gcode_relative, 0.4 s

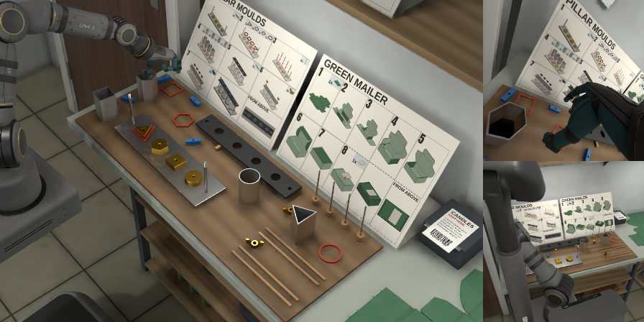R 583 67 127, 5 9 -99, 90 -44 1, 45, tips 13 0 101, 13 79 102, 5 37 62. Base. Camera -365 -1166 1349, 50 49 -71, 71 -71 1

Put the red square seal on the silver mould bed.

G91 G1 X0.8 Y-0.1 Z-0.5 A0.0 B0.0 C0.0 S45.1
M100 (base) 22.8 45.7 -4.0
